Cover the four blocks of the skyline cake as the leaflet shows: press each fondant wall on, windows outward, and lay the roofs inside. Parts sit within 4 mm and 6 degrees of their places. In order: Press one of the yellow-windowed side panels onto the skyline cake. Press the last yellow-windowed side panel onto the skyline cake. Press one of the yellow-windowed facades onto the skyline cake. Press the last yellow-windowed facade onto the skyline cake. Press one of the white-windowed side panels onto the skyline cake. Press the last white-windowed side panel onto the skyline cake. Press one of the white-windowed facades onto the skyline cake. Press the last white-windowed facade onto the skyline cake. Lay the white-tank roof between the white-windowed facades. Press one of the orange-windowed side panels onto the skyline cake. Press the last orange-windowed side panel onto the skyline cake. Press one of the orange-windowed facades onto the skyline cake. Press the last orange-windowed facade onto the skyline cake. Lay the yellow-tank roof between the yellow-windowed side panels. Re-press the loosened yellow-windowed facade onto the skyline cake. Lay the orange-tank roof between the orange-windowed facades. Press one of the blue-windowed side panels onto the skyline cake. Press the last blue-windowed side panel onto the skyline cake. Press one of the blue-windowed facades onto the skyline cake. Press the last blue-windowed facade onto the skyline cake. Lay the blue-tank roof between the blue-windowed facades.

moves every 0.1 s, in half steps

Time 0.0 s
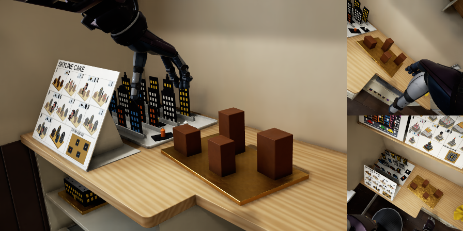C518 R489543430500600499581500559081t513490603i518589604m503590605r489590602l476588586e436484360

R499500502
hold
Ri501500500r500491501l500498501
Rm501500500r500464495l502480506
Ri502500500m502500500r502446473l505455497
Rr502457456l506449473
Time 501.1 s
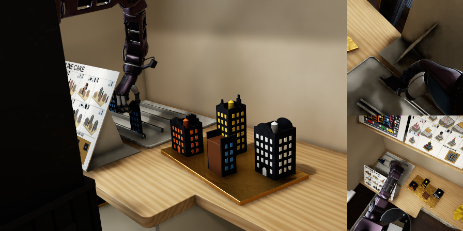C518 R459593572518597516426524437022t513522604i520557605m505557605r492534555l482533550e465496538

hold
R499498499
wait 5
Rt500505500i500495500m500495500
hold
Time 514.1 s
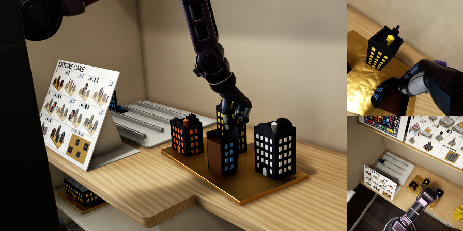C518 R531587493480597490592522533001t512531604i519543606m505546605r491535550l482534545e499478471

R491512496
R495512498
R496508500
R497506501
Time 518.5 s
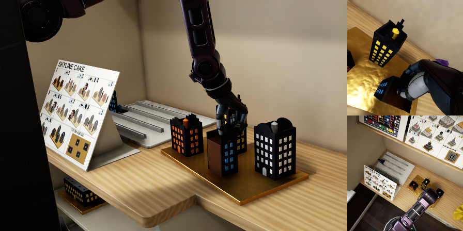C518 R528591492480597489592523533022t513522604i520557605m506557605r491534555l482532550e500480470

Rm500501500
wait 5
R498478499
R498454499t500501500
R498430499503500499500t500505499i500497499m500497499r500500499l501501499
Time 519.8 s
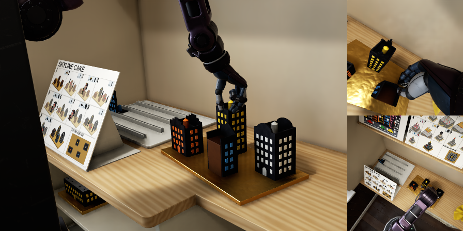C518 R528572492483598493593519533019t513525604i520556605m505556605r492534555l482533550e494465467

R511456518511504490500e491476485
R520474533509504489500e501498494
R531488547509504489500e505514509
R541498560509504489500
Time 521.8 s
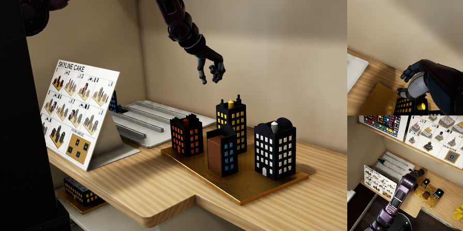C518 R518567548496600508592500539022t513522605i520557606m505557605r492534556l482533550e473469504

B566500538
B570501541
B570501541
B569500540
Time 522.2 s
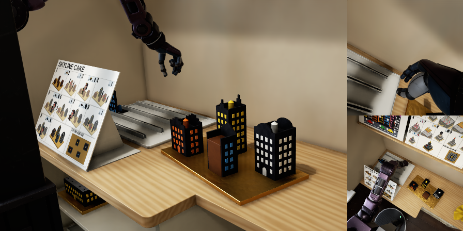C518 R486567586496600507587500550022t513522605i520557606m505557605r492534556l482533550e447469536

B567500539
B562501536
B558501534
B551500530
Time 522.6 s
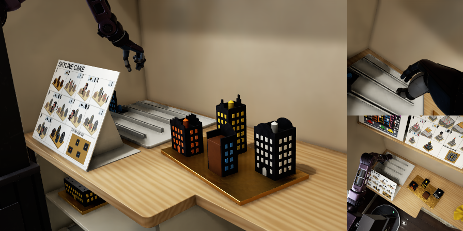C518 R452567617495600507581500559022t513522605i520557606m505557605r492534556l482533550e419469564

B543499525
B535500520
B525500515
B515500509
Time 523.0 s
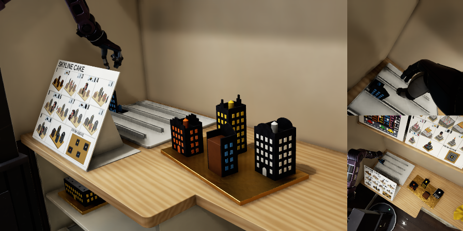C518 R431567634495600506577500564022t513522605i520557606m505557605r492534556l482533550e402469578

hold
hold
hold
hold
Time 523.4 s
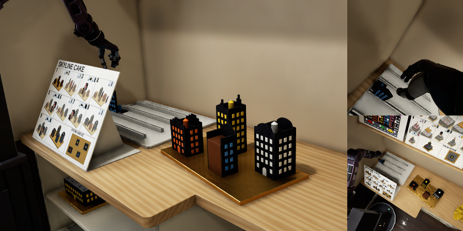C518 R430567635495600506577500564022t513522605i520557606m505557605r492534556l482533550e400469579

hold
hold
hold
hold
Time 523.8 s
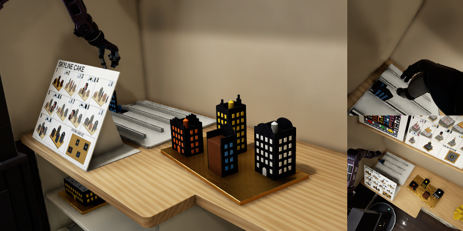C518 R430567635495600506577500564022t513522605i520557606m505557605r492534556l482533550e400469579

R496518501
R491538505
R488562511
R487572512497500500500
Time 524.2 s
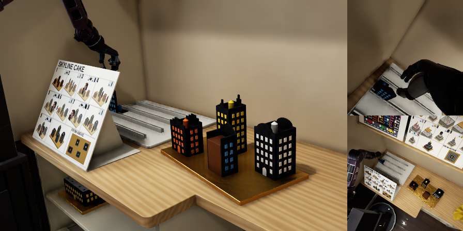C518 R429573636495600506577500564022t513522605i520557606m505557605r492534556l482533550e403475581

R488574508
R491570502500500500500
R493562498
R499552496
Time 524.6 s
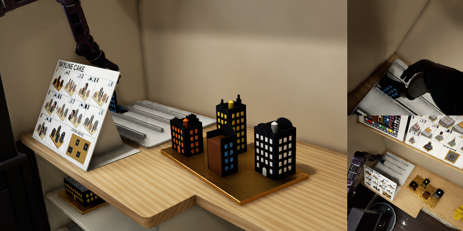C518 R427587637494600505577501564022t513522605i520557606m505557605r492534556l482533550e406487584

R500540497
R500528497
R499516499
hold
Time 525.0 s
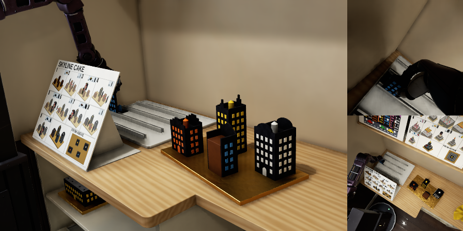C518 R428593637494600505577501564022t513522605i520557606m505557605r492534556l482533550e407492584

hold
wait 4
Rt500506500i500493500m500495501
Rm500495501
Rt500506500i500493500m500495500
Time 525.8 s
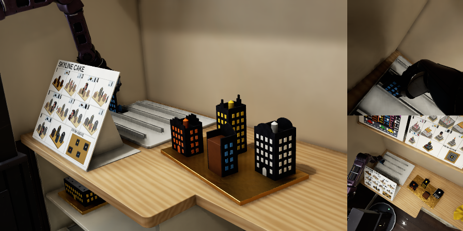C518 R428593637494600506577501564014t513526605i520552606m505553606r492534556l482533550e407493584

Rt500505499i500493499m500493499
Rt500505500i500493500
Rt500504500i500494500m500494500
Rt500504500i500495499m500495500
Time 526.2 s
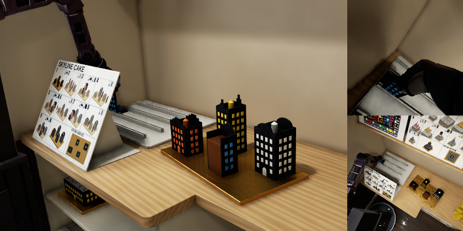C518 R428593637494600506577501564003t513531605i520546606m505547605r492534556l482533550e407493584

Rt500501500i500497499m500497500
Rt500506498i499496499m500499499r500500499l500500499
Rt501508497i499496499r500500497l500500498
Rt501509497i499494498m499498498
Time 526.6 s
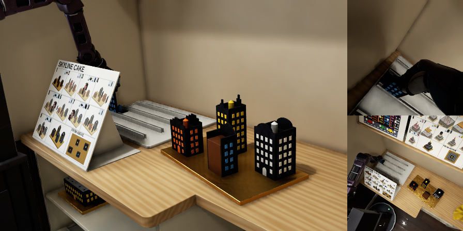C518 R428593637494600506577501564001t513532605i521544606m506545605r492534555l482533549e407493584

Rl501500498
Ri498494498r500500498l501501498
hold
hold
R499480499r500501498l500500498
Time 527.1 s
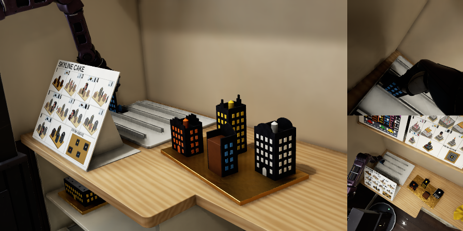C518 R428593637494600506577501564000t513532605i521544606m505545605r492534552l482534547e407493584

R499458499
R499440499500498497500
R497432497502494496500
R497428497505488493500
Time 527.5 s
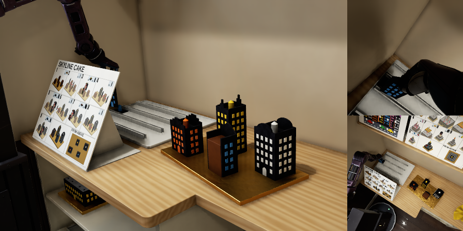C518 R428582637496600506575499566000t512532605i520543606m505546605r492534550l482534545e406484583

R496424496509480492500
R496418496512474489500e513444461
R497414494512470489500
R497416497512472489500
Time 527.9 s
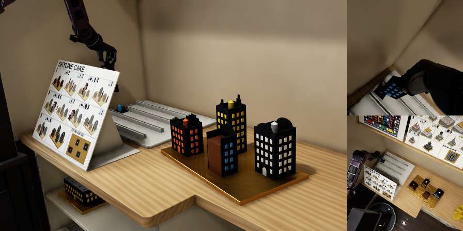C518 R428566636501599513562489578000t512532605i520543606m505546605r492534550l482534545e408473575

R497422497512474492500e528464442
R502438490510478493500
R508456479509482495500
R512476459509484495500
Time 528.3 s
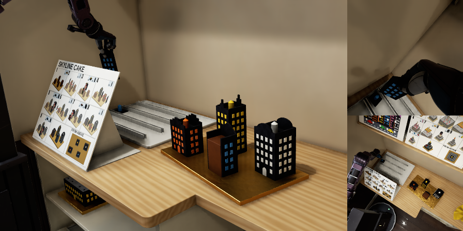C518 R429556634503598520550481584000t512532605i520543606m505546605r492534550l482534545e413466564

R513490443509484495500
R516496434509484495500
R514500438507486496500
R507500461504490499500
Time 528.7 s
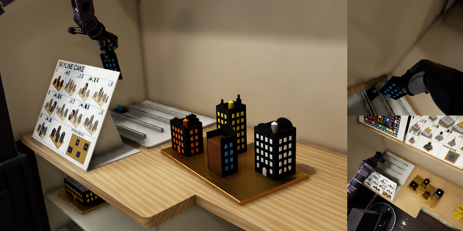C518 R432555623504596526541474588000t512532605i520543606m505546605r492534550l482534545e423468548

hold
hold
hold
R497500500
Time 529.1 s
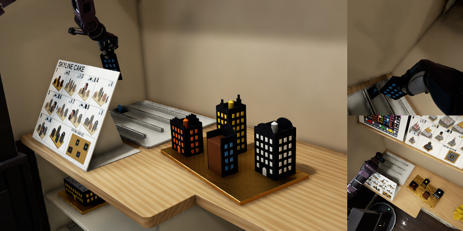C518 R432555622504596526540474588000t512532605i520543606m505546605r492534550l482534545e424469545

B498501497
B492503488
B483506475
B474510462
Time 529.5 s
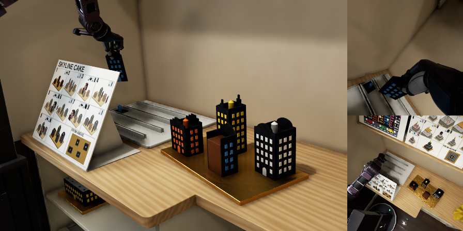C518 R441556614505596526544475586000t512532605i520543606m505546605r492534550l482534545e428469540

B466514449
B459517440
B454520432
B451522427
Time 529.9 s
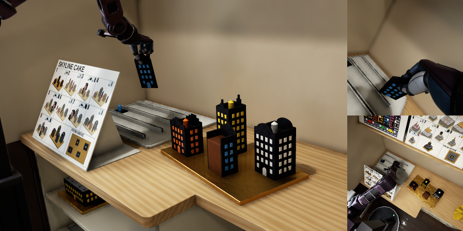C518 R473555576509596525559475577000t512532605i520543606m505546605r492534550l482534545e444469508

B450523424
B449522423
B450522424
B454520430
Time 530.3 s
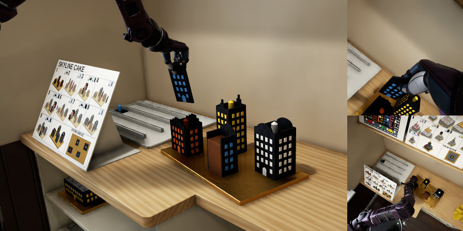C518 R500555523515596522575474561000t512532605i520543606m505546605r492534550l482534545e457469464

B458518437
B464515447
B472512458
B480508470
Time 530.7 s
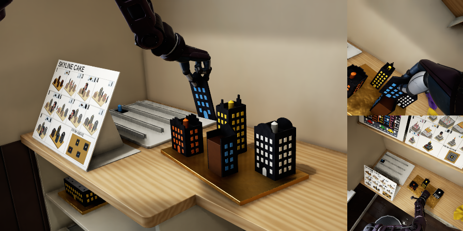C518 R511555486518596520583474550000t512532605i520543606m505546605r492534550l482534545e460469432

B488504482
hold
hold
hold
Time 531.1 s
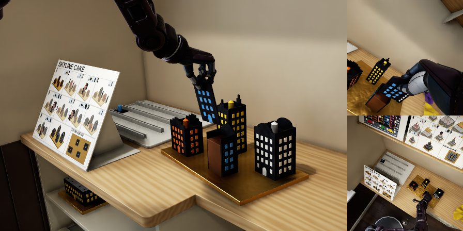C518 R512555482518596519584475548000t512532605i520543606m505546605r492534550l482534545e461469425

hold
hold
hold
hold
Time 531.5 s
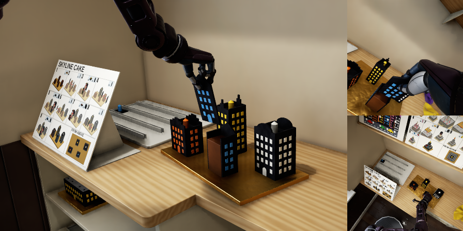C518 R512555482518596519584474548000t512532605i520543606m505546605r492534550l482534545e460469425

hold
hold
hold
hold
R494508501502508500500
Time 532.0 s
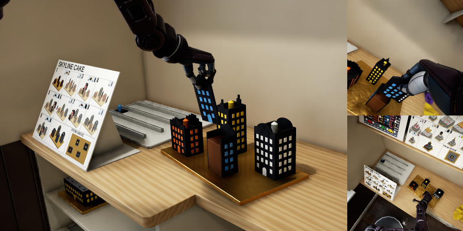C518 R512555482518596519584474548000t512532605i520543606m505546605r492534550l482534545e460469425

R492518500504514503500
R491530502505518503500
R493538503505516503500
R495554503
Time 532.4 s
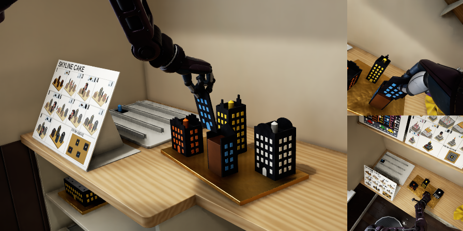C518 R511562482518596521589475538000t512532605i520543606m505546605r492534550l482534545e463473427

R498570502
R498582502e529564518
R497588504e528570522
R497580504498502500500
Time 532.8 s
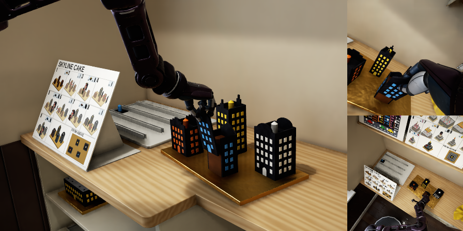C518 R511578482518596521589475537000t512532605i520543606m505546605r492534550l482534545e468484429

R496568501
R496552499
R496536499500500500500
R498520500
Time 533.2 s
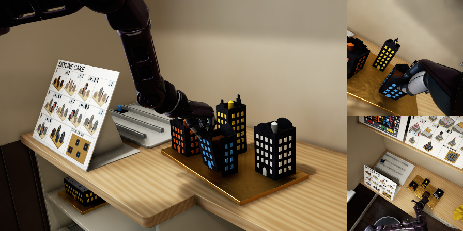C518 R511587482518596521590475537000t512532605i520543606m505546605r492534550l482534545e471494432

hold
hold
hold
hold
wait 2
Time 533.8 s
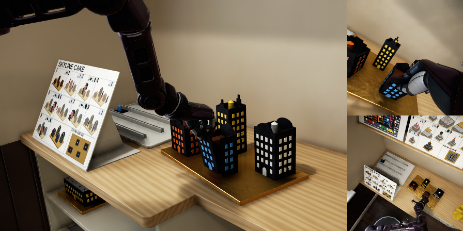C518 R511588482518596521590475537000t512532605i520543606m505546605r492534550l482534545e471494432

R501496506
R508496510
R514498513
R516500513
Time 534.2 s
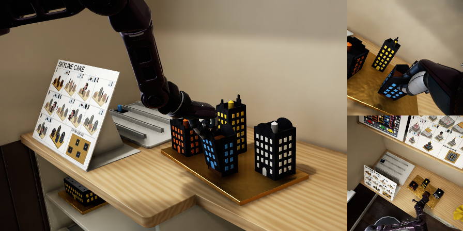C518 R513588484518596520590475537000t512532605i520543606m505546605r492534550l482534545e471495433

R514502511
R511502508
R507506506
R503510505
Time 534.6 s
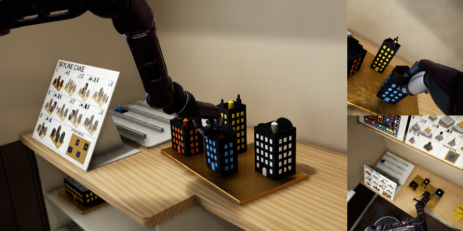C518 R516589485518596521590475537000t512532605i520543606m505546605r492534550l482534545e471496435

R500512502e501520494
R498510500e500518490
Re500512492
hold
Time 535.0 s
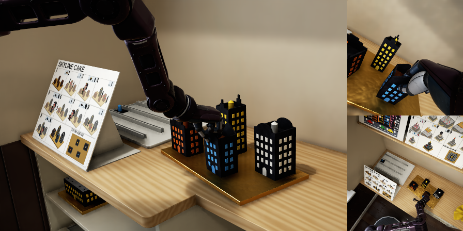C518 R516591485518596520590475537000t512532605i520543606m505546605r492534550l482534545e471499434

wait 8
R497498504
hold
hold
hold
R501500504
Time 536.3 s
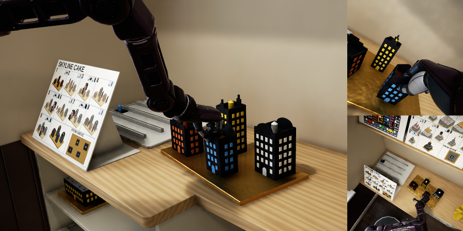C518 R516591485518596520590475537000t512532605i520543606m505546605r492534550l482534545e471499434

R503500505
R505500505
R503498505
R503498505
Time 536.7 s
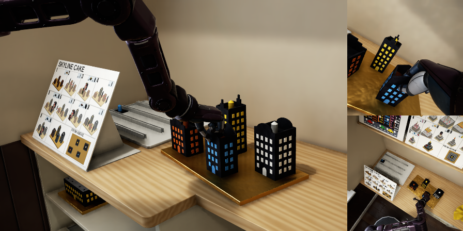C518 R517591486518596520590476537001t512531605i520543606m505545605r492534550l482534545e472499435

hold
R503498505
hold
Rt503510497m501499500
hold
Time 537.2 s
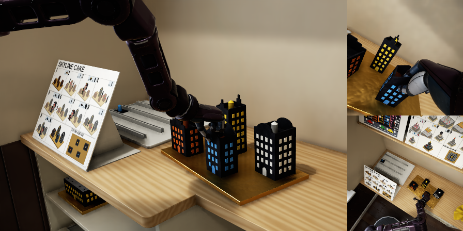C518 R517591486518596520590476537001t512530605i520542606m505544605r492534550l482534545e472499435

hold
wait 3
Rt501506499i500498499
Rt500501500i500501500
R500498502t500498500i500502501m500502500
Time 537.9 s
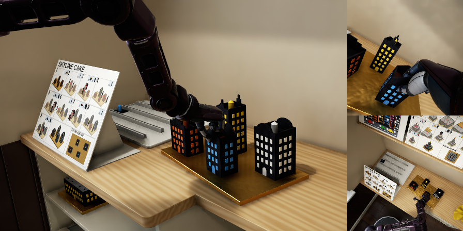C518 R518591486518596520590475537003t512528606i520542605m506544605r492534550l482534545e472499435

R498500502t500496500i499505501m500505500
Rt501496499i500512501m500506500r500500501l500500501
Ri500508500r500500503
Rt501500499i500504499m500503500l500500501
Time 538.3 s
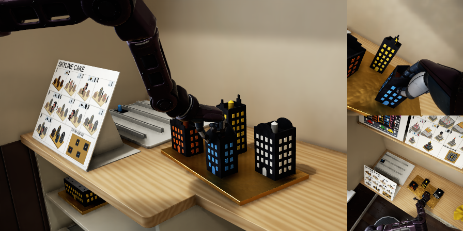C518 R518591486518596520590475537014t513524605i520552606m506550605r492534552l482534546e472499435

Rt500500499i500503499m500504501r500500503l500500501
Rl500500501
Rt500496500i500506500m500506500r500500502l500500501
Rl500500501
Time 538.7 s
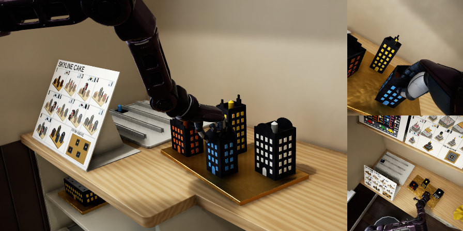C518 R518591486518596521590475537020t513523604i520556605m506555605r492534554l482534547e472499435

Rl500500501
Rl500500501
Rl500500501
Rl501499502
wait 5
R496498501491494506500
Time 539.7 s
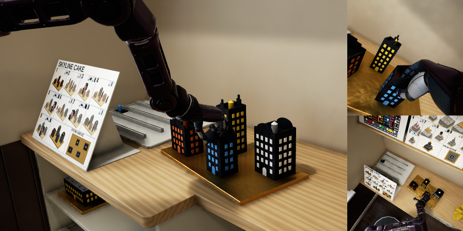C518 R517591486518596520590475537024t513521604i520558605m506557605r492534555l482533550e472499435

R496500501480486510500
R494502501473482513500
R494502501473484513500
R494500501482490509500
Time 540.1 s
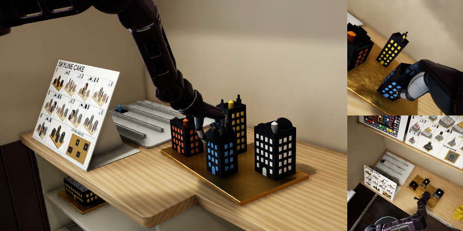C518 R517591485509599507587488548024t513521604i520558605m506557605r492534555l482533550e472494441

hold
hold
hold
Rt500504500i500495500m499496500
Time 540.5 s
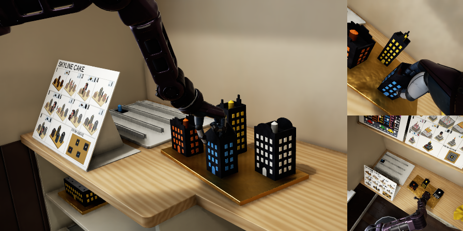C518 R516591485508600504586491550024t513521604i520557605m506557605r492534555l482533550e472493443

hold
Rt500504500i500494500m500496500
Rt500504500i500494500m500496500
Ri500494500m500496500
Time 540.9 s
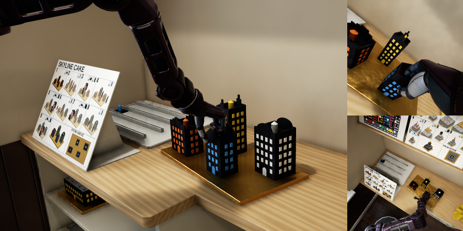C518 R516591485508600504586491550012t513526604i520550606m505552605r492534555l482533550e472493443

Rt500504500i500494500m500496500
Rt500504500i500494500m500495500
Rt500504500i500494499m500496500
Rt500504500i500496499m500495500
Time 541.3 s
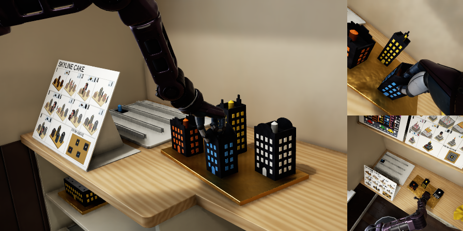C518 R516591485508600504586491550003t513530605i520544606m505546605r492534555l482533550e472493443

Rt500499500i500498499m500495500
Rt500502500m500500499
Rt501507498i499497499m500499499r500500499l500500499
Rm500500499r500500497l500500498
